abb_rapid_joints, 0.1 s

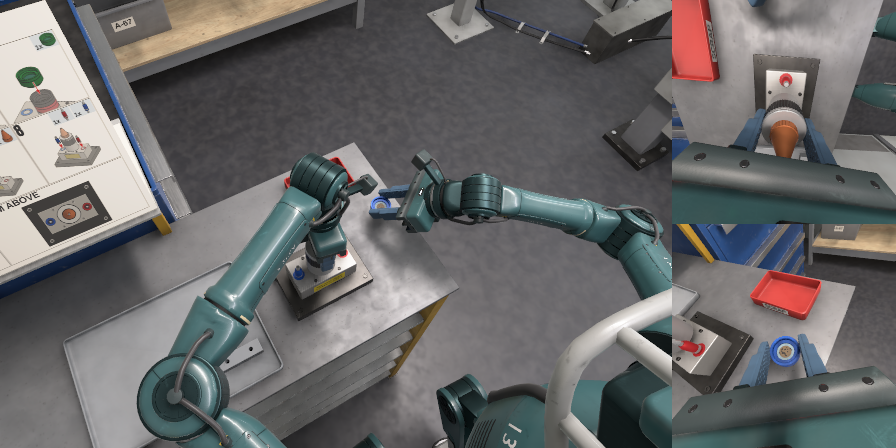R joints 52 39 -54 112 -135 63 26, 546 -79 60, 62 45 -64, 58 -82 -1, 39. L joints 98 24 -88 86 -83 96 -38, 494 84 118, 0 0 -100, -99 17 0, 51. Torso joints 337. Base. Camera 190 246 845, 40 -25 -88, -50 -87 2
T_ROB_R: MoveAbsJ [51.9,38.8,-54.1,111.8,-134.8,62.6,26.2], vmax, fine, tool0;
T_ROB_R: g_MoveTo 39.0;
T_ROB_L: MoveAbsJ [98.3,24.4,-88.3,86.3,-82.8,95.5,-37.6], vmax, fine, tool0;
T_ROB_L: g_MoveTo 50.8;
Set_torso [337.4];
Set_base [0.0,0.0,0.0];

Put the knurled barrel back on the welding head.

T_ROB_R: g_MoveTo 35.7;
T_ROB_L: MoveAbsJ [97.4,24.3,-87.2,86.6,-84.0,96.3,-66.4], vmax, fine, tool0;
T_ROB_L: g_MoveTo 41.0;
Set_base [-0.1,0.3,0.0];
